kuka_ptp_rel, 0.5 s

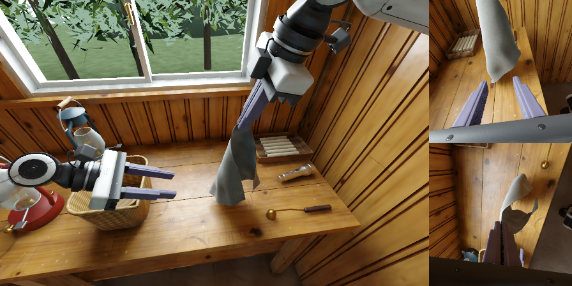R joints 116 43 -87 107 105 -86 -23, 466 -123 347, 27 21 -94, -96 3 -27, 2. L joints 66 63 -77 114 117 -40 124, 438 73 184, 14 -84 -53, -99 -12 -9, 50. Torso joints 401. Camera 154 -11 559, 76 -10 -64, -13 -99 0

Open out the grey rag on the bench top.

R: PTP_REL {A1 1.29, A2 -0.07, A3 -1.71, A4 -0.59, A5 0.93, A6 0.57, A7 12.78}
R: GRIP(0.0)
L: PTP_REL {A1 -1.80, A2 0.66, A3 -0.29, A4 1.50, A5 0.11, A6 3.27, A7 0.54}
